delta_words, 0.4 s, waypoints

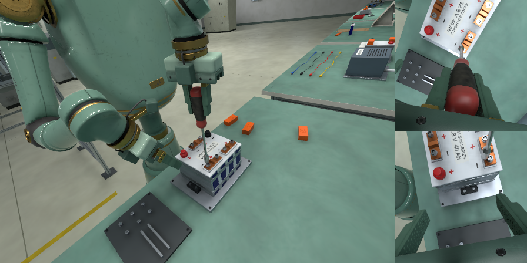R -137 304 346, 34 86 37, 73 0 -68, 94. L -25 192 372, -2 100 2, 89 3 -45, 30. Base. Camera 504, -9 57 82, 99 15 0

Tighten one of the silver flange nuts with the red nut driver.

R right 0 L right 1 down 4 tipaway 0 close 10
